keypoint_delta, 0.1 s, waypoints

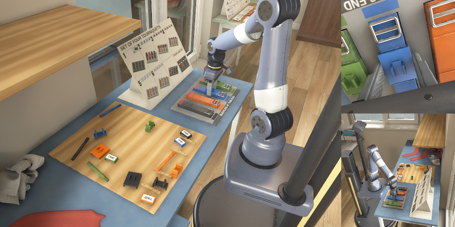R 196 664 1003, 0 100 0, -50 0 -86, 45. Base. Camera 698, 0 63 78, 100 0 0

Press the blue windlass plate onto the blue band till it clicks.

R500494500497500491506500509 B500500500
